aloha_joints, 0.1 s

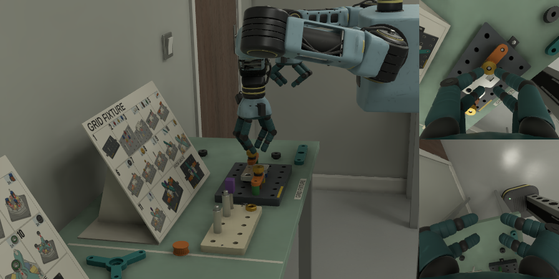R joints 95 92 -92 130 92 -92 -128, 349 -347 150, 0 0 -100, -97 25 0, 30, tips 19 -23 109, 19 23 109, -19 23 109, -19 -22 109. L joints 111 34 -119 120 -82 68 -61, 380 98 96, 0 0 -100, -77 -64 0, 16, tips 18 16 131, 19 -16 131, -19 -16 131, -19 15 131. Torso joints 728. Base. Camera 89 1582 596, 26 -92 -30, -97 -25 -5
[1.936, 0.599, -2.071, 2.089, -1.438, 1.183, -1.063, 0.14, 0.018, 0.016, 0.131, 0.019, -0.016, 0.131, -0.019, -0.016, 0.131, -0.019, 0.015, 0.131, 1.662, 1.606, -1.607, 2.264, 1.604, -1.611, -2.227, 0.27, 0.019, -0.023, 0.109, 0.019, 0.023, 0.109, -0.019, 0.023, 0.109, -0.019, -0.022, 0.109, 0.728, 0.000, 0.000, 0.000]

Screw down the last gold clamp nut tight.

[1.943, 0.578, -2.077, 2.097, -1.437, 1.169, -0.646, 0.14, 0.018, 0.016, 0.131, 0.019, -0.016, 0.131, -0.019, -0.016, 0.131, -0.019, 0.015, 0.131, 1.660, 1.606, -1.608, 2.264, 1.603, -1.608, -2.227, 0.27, 0.019, -0.023, 0.109, 0.019, 0.024, 0.109, -0.019, 0.023, 0.108, -0.019, -0.022, 0.109, 0.729, 0.000, 0.000, 0.000]
